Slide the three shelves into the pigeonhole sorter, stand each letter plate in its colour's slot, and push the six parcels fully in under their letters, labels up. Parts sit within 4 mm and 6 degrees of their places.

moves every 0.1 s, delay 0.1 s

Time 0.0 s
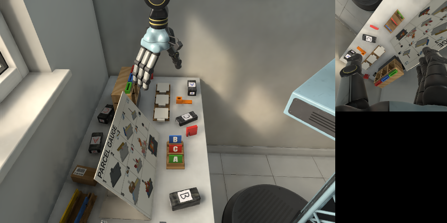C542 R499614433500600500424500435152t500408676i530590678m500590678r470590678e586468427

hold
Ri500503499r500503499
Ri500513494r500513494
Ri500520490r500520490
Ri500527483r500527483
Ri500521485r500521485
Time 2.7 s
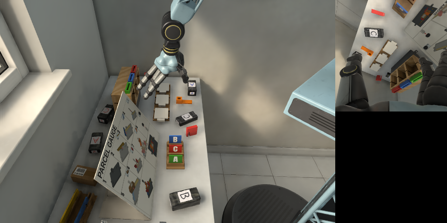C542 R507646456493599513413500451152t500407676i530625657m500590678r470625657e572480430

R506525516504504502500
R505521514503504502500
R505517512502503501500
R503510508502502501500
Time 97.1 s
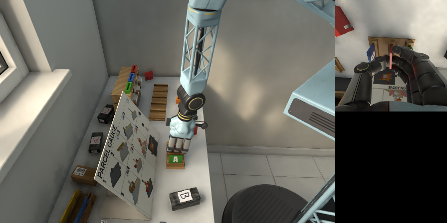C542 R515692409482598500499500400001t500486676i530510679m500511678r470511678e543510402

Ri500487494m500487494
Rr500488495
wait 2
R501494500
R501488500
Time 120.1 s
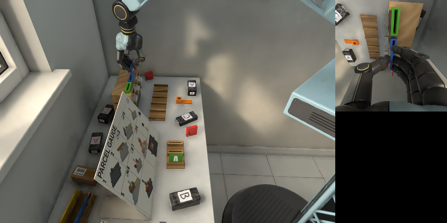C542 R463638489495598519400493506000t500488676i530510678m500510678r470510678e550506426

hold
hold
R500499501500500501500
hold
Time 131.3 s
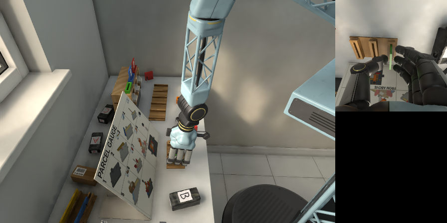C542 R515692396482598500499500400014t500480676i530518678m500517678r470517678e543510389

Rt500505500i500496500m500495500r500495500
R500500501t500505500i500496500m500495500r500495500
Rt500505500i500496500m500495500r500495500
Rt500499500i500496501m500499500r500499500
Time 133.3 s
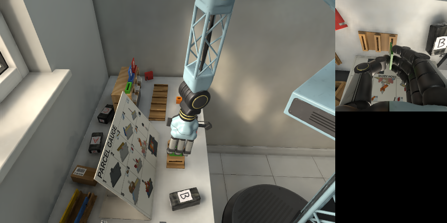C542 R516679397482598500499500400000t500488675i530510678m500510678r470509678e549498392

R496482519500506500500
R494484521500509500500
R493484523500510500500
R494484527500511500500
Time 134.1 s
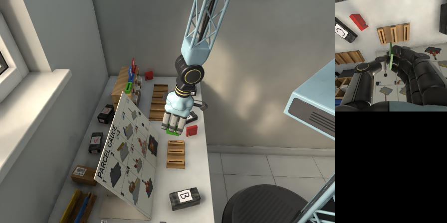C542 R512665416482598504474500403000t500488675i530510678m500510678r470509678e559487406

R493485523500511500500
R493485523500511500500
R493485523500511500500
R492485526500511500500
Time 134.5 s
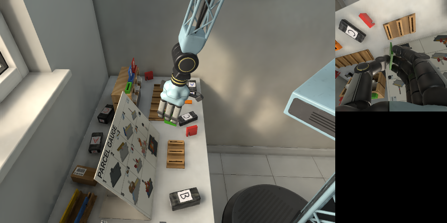C542 R509659425483598507460500408000t500488675i530510678m500510678r470509678e563484412

R492485526500510500500
R493486525500510500500
R493486525501511500500
R494486525501511500500
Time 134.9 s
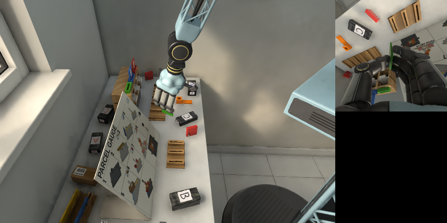C542 R506653435484598509447499415000t500488675i530510678m500510678r470509678e566481416

R492486522500511500500
R489488519500513501500
R487490515500514501500
R486492513500514501500
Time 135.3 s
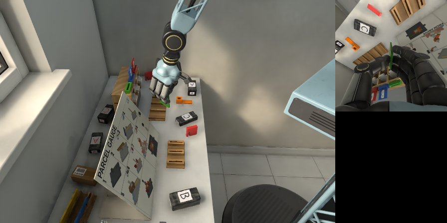C542 R502648444486598512433499426000t500488675i530510678m500510678r470509678e568480418

R486493514500514501500
R486493515500514501500
R485492514500515501500t500521489m500486494r500486493
R485492512499514501500
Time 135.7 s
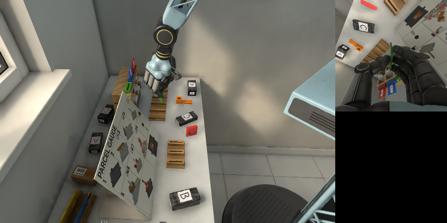C542 R496645450487598514420498440000t500488675i530510678m500510678r470509678e566481417

R486492513499514501500
R486492514500514501500
R486492513500514502500
R486491513500515502500
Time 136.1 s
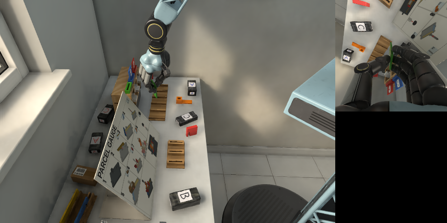C542 R490642455489598516409497458000t500487675i530510678m500510678r470508678e564483416

R487491515500515501500
R487491515500514501500
R486492513500514501500
R486492513500514501500
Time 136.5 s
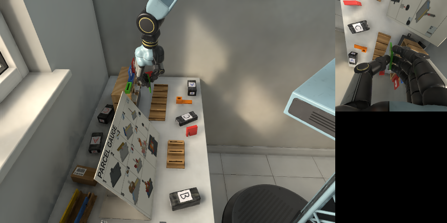C542 R485638461490598517403495477000t500487675i530510678m500510678r470508678e562485414

R486492514500514501500e491509495
R486493514499514501500e491510496
R484495512499513501500
R481497510500510501500
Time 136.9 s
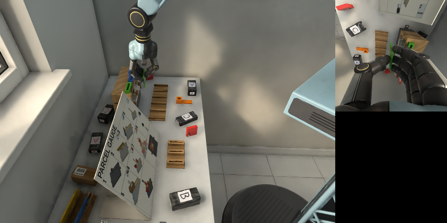C542 R479635466493598518400493497000t500487675i530510678m500510678r470508678e559488413

R478500507500506501500
R475505503
R472507502
R471508501
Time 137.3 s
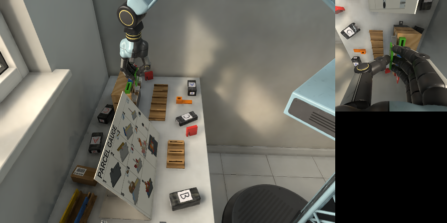C542 R470636468494598518400493505000t500487675i530510678m500510678r470508678e554495413

R474506501
R480505501
R488503501
hold
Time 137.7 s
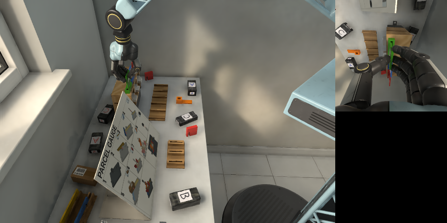C542 R460638469494598518400493504000t500487675i530510678m500510678r470508678e549503414

R499500500
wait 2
Rt500521490i500488495
hold
R501500500
R501500500500501500500
hold
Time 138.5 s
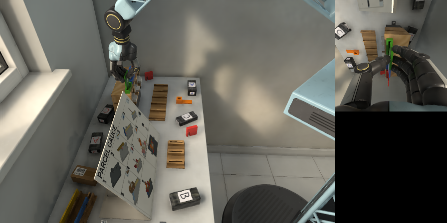C542 R459639469493598518400493504000t500487675i530511678m500510678r470508678e548504414

hold
R500500501500499500500
R501501501500498500500
R502501501500497500500
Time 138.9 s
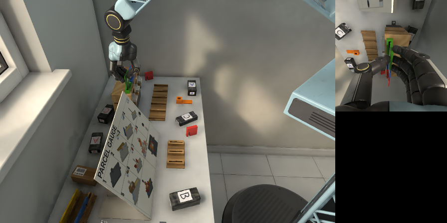C542 R459639469494598518400493505000t500487675i530511678m500510678r470508678e548504414

R503502500500496500500
R502503500
R502504499
R500504499
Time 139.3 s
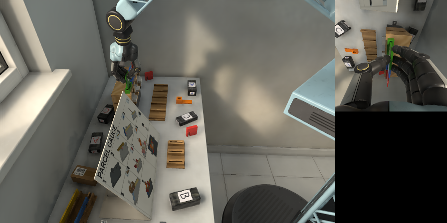C542 R460640469493598518400493500000t500487675i530511678m500510678r470508678e549504415

R500504499
R500505500
R501505501
R501505500
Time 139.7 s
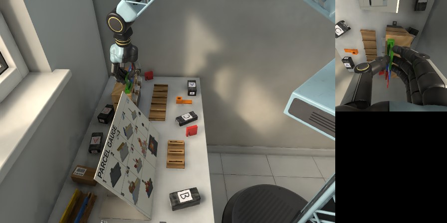C542 R460641469493598518400493500000t500487675i530511678m500510678r470508677e548505415

R501502500
hold
hold
R500501500
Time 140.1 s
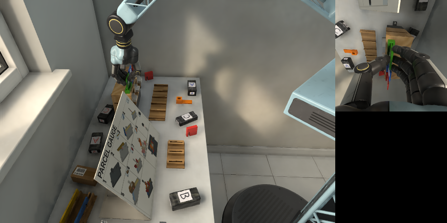C542 R460643469493598518400493500000t500487675i530511678m500510678r470508677e548505415

R500502501
R500504501
R501505501
R501506500
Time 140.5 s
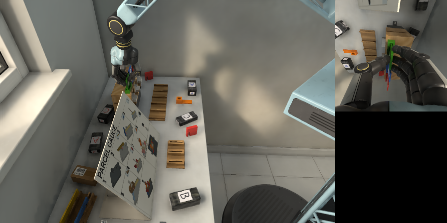C542 R460644469493598518400493500000t500487675i530511678m500510678r470508678e547506415

R501506500
R501505500t500520491
R502507500
hold
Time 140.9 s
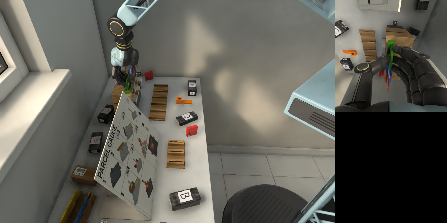C542 R460645469492598518400492500000t500487675i530511678m500510678r470508677e547507415

hold
R501505500t500510496i500494498m500493497r500493497
R501503500t500499500i500499500m500499500r500499500
R501502500i500501500m500501500r500501500
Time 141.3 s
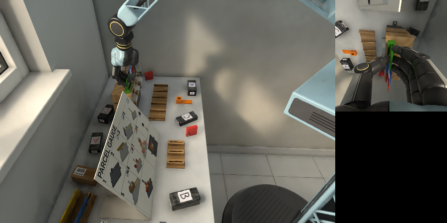C542 R460645469492598518400492500000t500487676i530511678m500510678r470509678e547507415

hold
Rt500500499i500501500m500501500r500501500
Ri500501500m500501500r500501500
Rt500496500i500505500m500505500r500505500
Rt500491500i500509500m500509500r500510500
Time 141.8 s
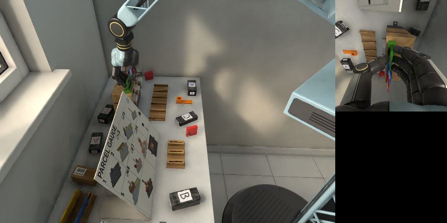C542 R460645469493598518400493500004t500485676i530512678m500512678r470510678e547507415

Rt500488500i500511500m500511500r500512500
Ri500509500m500510500r500511500
hold
hold
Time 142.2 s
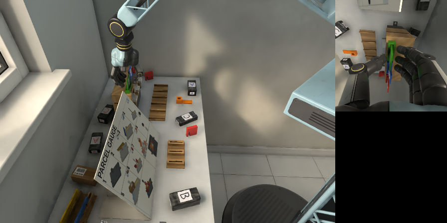C542 R460645469493598518400493500024t500475676i530523678m500522678r470522678e547507415

R500494500t500498500i500502500m500503500r500503500
R501487500t500495500i500505500m500505500r500505500
R501479500t500491500i500509500m500508500r500508500
R502476500t500489500i500511500m500510500r500510500
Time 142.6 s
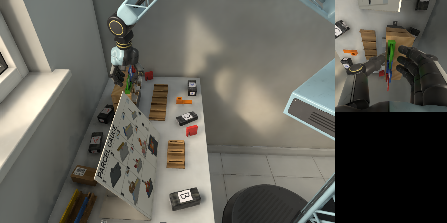C542 R460643469493598518400493500033t500471676i530527678m500527678r470527678e548505415

R509479500t500488500i500511500m500511500r500511500
R518486499t500489500i500510500m500511500r500511500
R520491500m500507500
R515494500r500504500
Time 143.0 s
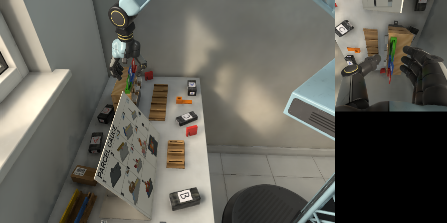C542 R464635469493598518400493500058t500459676i530540678m500540678r470540678e552498414

R508497500
hold
hold
hold
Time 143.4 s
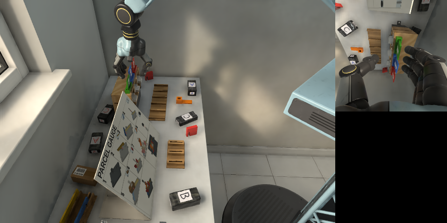C542 R468634469493598518400492500065t500455676i530543678m500543678r470543678e554495414

Rt500501500i500490500m500501500r500489500
Ri500491502r500491502
Ri500482496r500482496
Ri500482496m500501500r500482496
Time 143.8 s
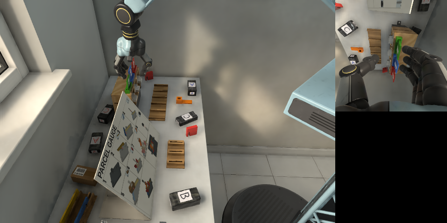C542 R468634469493598518400493500065t500455676i530535679m500544678r470535679e554495414

Ri500483495r500483495
Ri500483494r500483494
Ri500484493r500484493
Ri500484492r500484492
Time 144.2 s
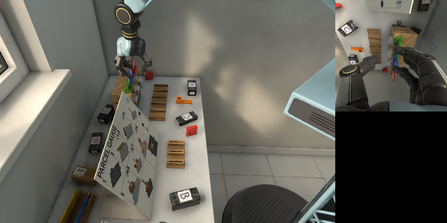C542 R468634469493598518400493500066t500455676i530512672m500544678r470512672e554495414

Ri500485491r500485491
Ri500486491r500486491
Ri500486490r500486490
Ri500487489r500487489
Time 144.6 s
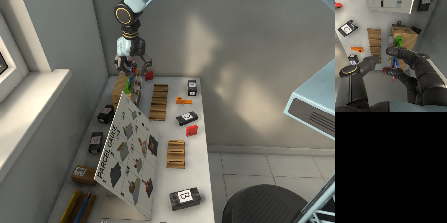C542 R468634469493598518400493500066t500455676i530494661m500544678r470494661e554495414

Ri500488489r500488489
R503501502i500488488r500489488
R507503505501500500500i500490489r500490489
R513506509503500499500i500494491r500493491
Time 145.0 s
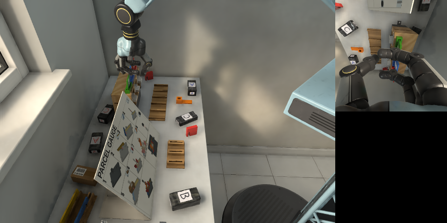C542 R469634469493598518400493500065t500455676i530478647m500544678r470479646e554495414

R519508513504500499500i500497493r500496492
R522509516505501499500i500499494r500498494
R523510519505501499500i500499494r500499494
R524511519505501499500i500499494r500500494
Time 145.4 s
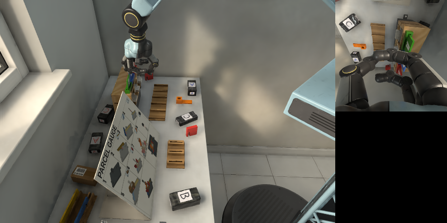C542 R476637475494597524400494501065t500456676i530474637m500544678r470473637e555494414

R524511518505500499500i500499494r500500495
R524510518505501499500i500500494r500500494e498501494
R524509517504501499500i500500495r500500495e497502494
R524510517505501498500t500500501i500500495r500501495e497503494
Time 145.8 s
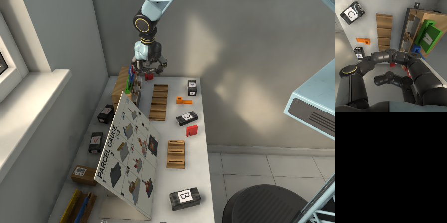C542 R486642483496595530400495501064t500457675i530473629m500544678r470473629e554494413

R524509516505500498500t500504499i500501495r500501495e497503495
R524509517505500499500t500505498i500501495r500501495
R524508517505501499500t500503498i500501495r500501495
R524509518505501499500t500502498i500501496r500501496
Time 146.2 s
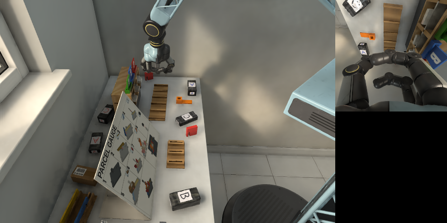C542 R495645490497593536400496501061t500460674i530474623m500544678r470474623e554495411

R524511518505501499500t500502498i500500497
R525511518505501498500t500502498
R524511517505501498500t500503497i500500499
R524510516505500499500t500503498
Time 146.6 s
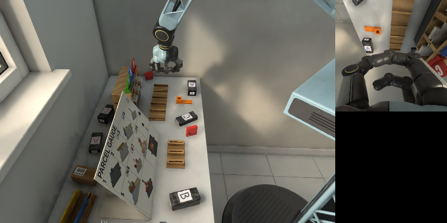C542 R505650497500591542400498503058t500463671i530474620m500544678r470475619e552498410

R525510516505500499500t500504497
R524512516505501499500
R521516516505501499500
R519519514504500499500
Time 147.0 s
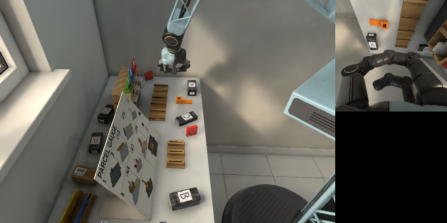C542 R514654504501588548400499503054t500467668i530475619m500544678r470475619e549501409

R519520513504500500500
R518519513504500500500t500499500
R518520513505500500500
R518520513505500500500
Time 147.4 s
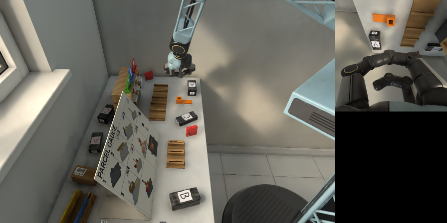C542 R522662509501585552400500503054t500467668i530475619m500544678r470475619e544509408

R519521513505500500500
R519522513504500500500
R519523511504500500500
R519522511505500500500
